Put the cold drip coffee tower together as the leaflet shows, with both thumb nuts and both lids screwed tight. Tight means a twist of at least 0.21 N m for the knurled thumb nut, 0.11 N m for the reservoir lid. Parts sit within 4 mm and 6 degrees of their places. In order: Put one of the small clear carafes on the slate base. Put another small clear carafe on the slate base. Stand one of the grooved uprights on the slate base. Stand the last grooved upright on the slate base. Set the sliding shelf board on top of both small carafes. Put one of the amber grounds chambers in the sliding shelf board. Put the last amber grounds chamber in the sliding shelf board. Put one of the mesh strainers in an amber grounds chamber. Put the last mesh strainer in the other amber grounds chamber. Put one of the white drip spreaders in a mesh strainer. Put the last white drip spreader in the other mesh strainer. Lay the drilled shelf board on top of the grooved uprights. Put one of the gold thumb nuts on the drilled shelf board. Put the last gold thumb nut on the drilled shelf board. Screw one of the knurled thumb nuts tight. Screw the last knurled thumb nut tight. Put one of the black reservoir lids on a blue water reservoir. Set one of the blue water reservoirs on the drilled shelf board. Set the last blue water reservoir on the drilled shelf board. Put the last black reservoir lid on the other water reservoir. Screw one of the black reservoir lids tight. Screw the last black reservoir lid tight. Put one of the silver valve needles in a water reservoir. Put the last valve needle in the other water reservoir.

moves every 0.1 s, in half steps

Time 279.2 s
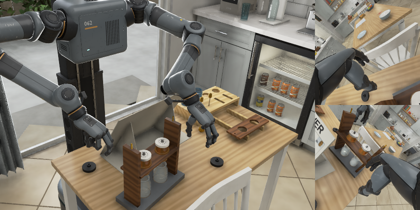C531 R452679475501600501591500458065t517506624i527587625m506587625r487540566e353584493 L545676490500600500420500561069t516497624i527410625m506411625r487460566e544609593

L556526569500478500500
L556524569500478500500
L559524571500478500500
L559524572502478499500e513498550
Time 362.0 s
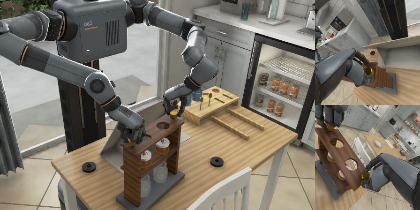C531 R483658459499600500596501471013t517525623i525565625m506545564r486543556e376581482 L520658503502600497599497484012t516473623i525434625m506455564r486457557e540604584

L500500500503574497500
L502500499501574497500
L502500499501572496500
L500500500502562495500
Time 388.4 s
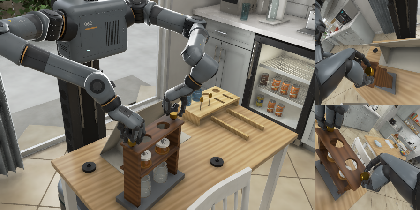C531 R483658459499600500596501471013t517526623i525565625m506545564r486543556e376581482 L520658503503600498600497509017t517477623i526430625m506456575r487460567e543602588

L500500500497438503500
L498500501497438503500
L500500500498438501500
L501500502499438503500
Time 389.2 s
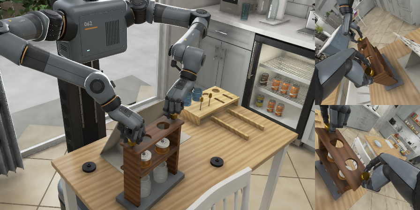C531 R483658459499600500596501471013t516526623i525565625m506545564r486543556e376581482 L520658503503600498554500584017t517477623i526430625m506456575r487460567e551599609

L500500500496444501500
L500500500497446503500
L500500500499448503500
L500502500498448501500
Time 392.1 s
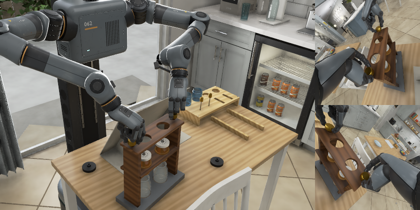C531 R483658459499600500596501471013t517526623i525565625m506545564r486543556e376581482 L520659503502600498504502600012t517474623i525434624m506456564r487458557e551603613

Lm500499499r500499499
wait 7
L500500500500504500500
L500500500500518500500
L502500499500532500500
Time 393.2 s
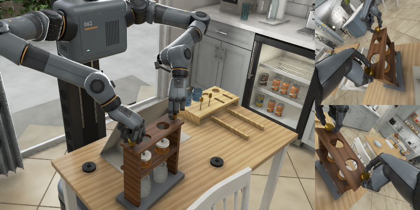C531 R483658459499600500596501471013t517526623i525565625m506545564r486543556e376581482 L519659503502600498510502599012t517474623i525434624m506455564r486458556e551603613

L502500499500538500500
L501500502502540499500
L501500502502540499500
L502500499500542500500
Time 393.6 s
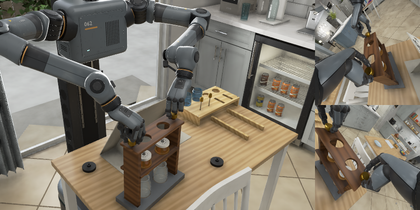C531 R483658459499600500596501471013t517526623i525565625m506545564r486543556e376581482 L520659503502600498535501594012t517473623i525434624m506455564r486458556e551599612

L500498500501544497500
L500498500501548497500
L500500500502550499500
L500500500502550499500
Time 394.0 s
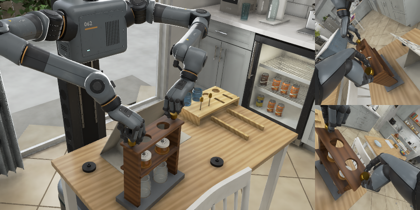C531 R483658459499600500596501471013t517526623i525565625m506545564r486543556e376581482 L520659503502600498567500574012t517473623i525434624m506455564r486458556e550599608

L500498500501552497500
L502500499501560497500
L502500499501566497500
L502500499501570497500
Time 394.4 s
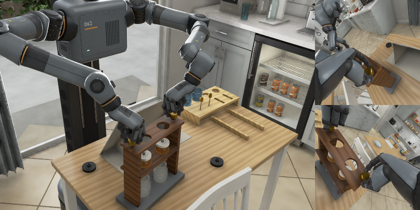C531 R483658459499600500596501471013t517526623i525565625m506545564r486543556e376581482 L520659503502600497592499539012t517473623i525434624m506455564r486458556e548602599

L502500499503572497500
L502500499503574497500
L500500500503576497500
L502500499502576495500
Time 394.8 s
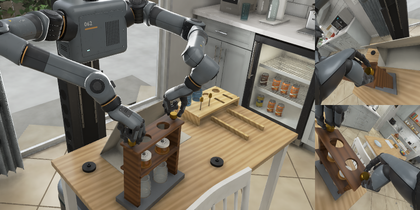C531 R483658459499600500596501471013t517526623i525565625m506545564r486543556e376581482 L520659503501600497599498485012t517473623i525434624m506455564r486458556e541604584

L502500499502578495500
L502500499502580495500
L502500499502574495500
L502500499502564495500
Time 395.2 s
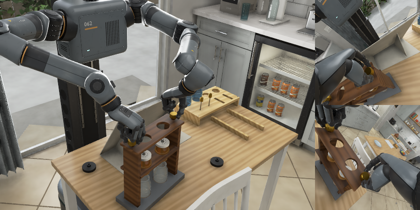C531 R483658458499600500596501471013t517526623i525565625m506545564r486543556e376581482 L520659503501600497575497434012t517473623i525434624m506455564r486458556e531602572

L502500499501556496500
L502500499501554496500
L500500500501556497500
L500498500501562497500
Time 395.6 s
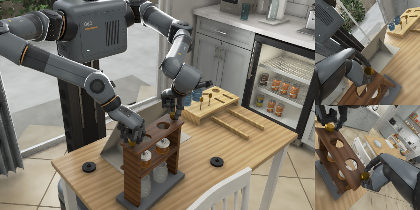C531 R483658459499600500596501471013t517526623i525565625m506545564r486543556e376581482 L520659502502600497541497409012t517473623i525434624m506455564r486458556e525601566

L500498500501566496500
L500500500501566496500
L502500499501548497500
hold
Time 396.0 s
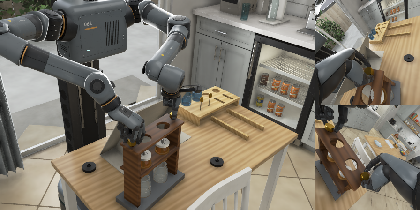C531 R483658459499600500596501471013t517526623i525565625m506545564r486543556e376581482 L520659502502600497498497400012t516473623i525434624m506455564r486458556e524595565

L501500502500504500500
hold
hold
Lt501492498i499508498
Lt501496499i500503499
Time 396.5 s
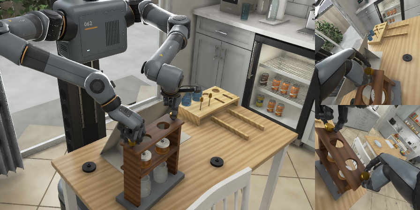C531 R483658459499600500596501471013t517526623i525565625m506545564r486543556e376581482 L520659502502600497496497400013t516474623i525433624m506455564r486458556e524595565

Lt500501500i500499500
Lt500501500
Lt500502500i500499500
Li500499500
hold
Lm500500501r500500501
Lt500501500m500501505r500501505
Li500499500m500502507
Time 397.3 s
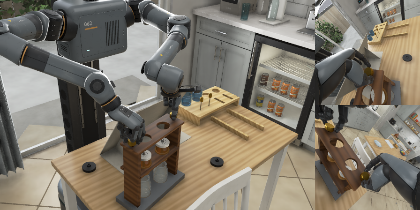C531 R483658459499600500596501471013t517526623i525565625m506545564r486543556e376581482 L520659502502600497496497400016t516476623i525432624m506456567r487458559e524595565

Lt501501500m500501507r500501505
Lm500500506r500501505
Lr500501505
hold
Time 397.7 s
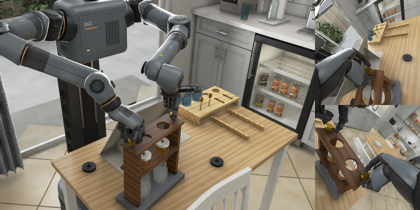C531 R483658459499600500596501471013t517526623i525565625m506545564r486543556e376581482 L520659502502600497496497400016t517477623i526431624m506456574r487460566e524595565

Lm500500501
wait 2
L500500500500494500500
L500500500500470500500
L498500501499448503500
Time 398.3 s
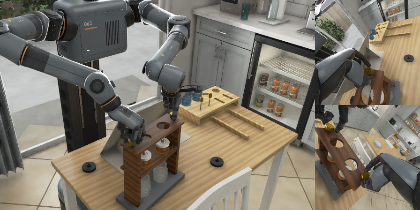C531 R483658459499600500596501471013t517526623i525565625m506545564r486543556e376581482 L520659502503600497505497400016t517477623i526431624m506456574r487460566e524596564

L500500500499438503500
L502500499499438503500
L500500500499438503500
L501500502498438501500
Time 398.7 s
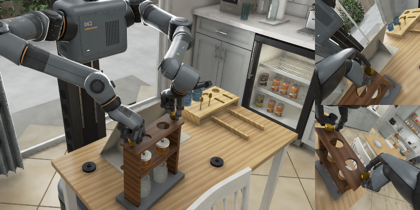C531 R483658459499600500596501471013t517526623i525565625m506545564r486543556e376581482 L520659502502600498549497413016t517477623i526431624m506456574r487460566e526598567

L501500502498438501500
L501500502499438503500
L500498500497440503500
L500500500497438503500
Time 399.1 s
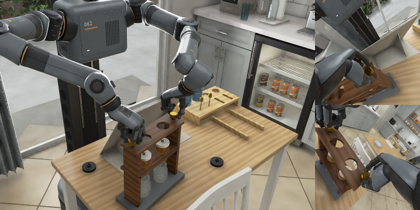C531 R483658459499600500596501471013t517526623i525565625m506545564r486543556e376581482 L520659502503600497583496445016t517477623i526431624m506456574r487460566e533600574

L501500502499438503500
L501500502499438503500
L500500500499438503500
L500500500497438503500
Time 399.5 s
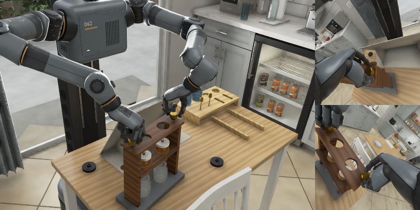C531 R483658459499600500596501471013t517526623i525565625m506545564r486543556e376581482 L520659503503600498599497488016t517477623i526431624m506456574r487460566e541602584

L500500500497440503500
L501500502499440503500
L501500502499438503500
L501500502498438501500
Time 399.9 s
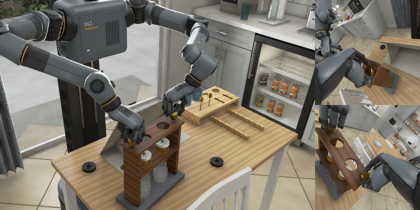C531 R483658459499600500596501471013t517526623i525565625m506545564r486543556e376581482 L520659503502600498594498534016t517477623i526431624m506456574r487460566e547603597

L499500503498438501500
L498500501497438503500
L498500501497438503500
L500500500499442503500
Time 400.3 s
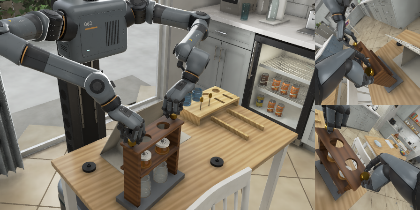C531 R483658459499600500596501471013t517526623i525565625m506545564r486543556e376581482 L520659503502600498569500572016t517477623i526431624m506456574r487460566e550601607

L500500500498444501500
L500500500498444501500
L498500501499446503500
L500500500499446503500
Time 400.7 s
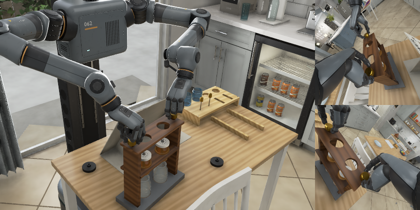C531 R483658459499600500596501471013t517526623i525565625m506545564r486543556e376581482 L520658503502600498534501594016t517477623i526431624m506456574r487460566e551600613

L500502500498448501500
L500500500498456501500
L500500500498476501500
hold
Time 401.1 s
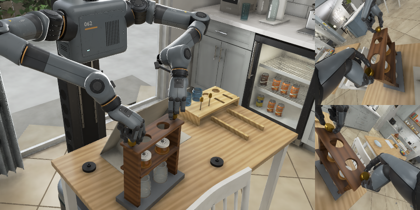C531 R483658459499600500596501471013t517526623i525565625m506545564r486543556e376581482 L520658503502600497505502600016t517477623i526431624m506456574r487460566e551604614

hold
L500500500
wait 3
Rt502515496 L499500498t500497500i500503500
Lt500496500
L500500500t500501500i500503500
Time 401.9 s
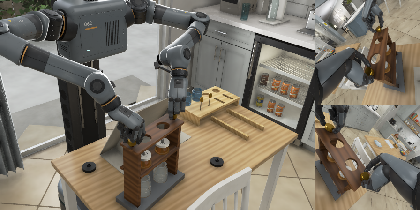C531 R483658459499600500596501471013t516526623i525565625m506545564r486543556e376581482 L519659503502600497505503600014t517476623i525433625m506456574r487460566e551604613

Li500503500
Lt500499500i500501500
Lt500494499i500504499m500500499r500500499
L501500502i500503499m500500497r500500497
hold
Lm500500497r500500497
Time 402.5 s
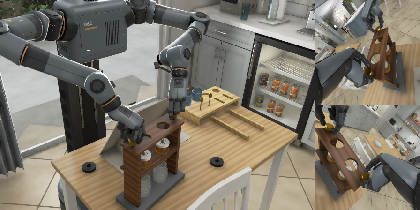C531 R483658459499600500596501471013t516526623i525565625m506545564r486543556e376581482 L520659503502600497505503600013t517475623i525434624m506456572r487460564e551604614

Lm500500497r500500497
Li500504499m500500497
Lm500500497r500499498
Lt501495499r500499498
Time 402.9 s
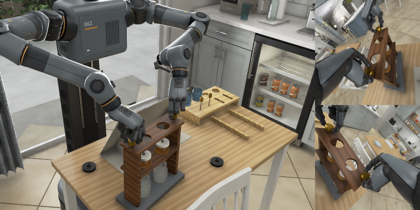C531 R483658459499600500596501471013t516526623i525565625m506545564r486543556e376581482 L520659503502600497505503600013t517475623i525434624m506456568r487459560e551604614

Lm500499498
hold
Li500505499r500499499
Lt500495499m500500499
Lt500494499
Lm500500499r500500499
Lm500500499
Lt501494499i500506499m500500499r500500499
Lt501493499m500500499
Li500507498m500500499r500500499
Lt500492499
Li499507498m500500499r500499499
hold
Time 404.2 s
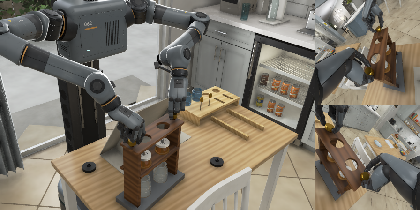C531 R483658459499600500596501471013t516526623i525565625m506545564r486543556e376581482 L520659503502600497505503600012t517474623i525434624m506455564r486458557e551604614

L500500500500506500500t501492498i499508498
L502500499502522499500
L502500499502534499500t501491498
L502500499500540500500i499509498
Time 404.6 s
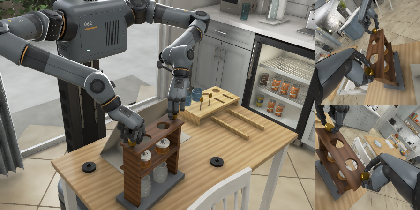C531 R483658459499600500596501471013t516526623i525565625m506545564r486543556e376581482 L520659503502600498518502598012t517474623i525434625m506455564r486457557e551602613

L500500500500540500500t501490498
L500500500501540497500
L500500500501542497500i499510497
Rt504515496i499485495 L502500499502544499500
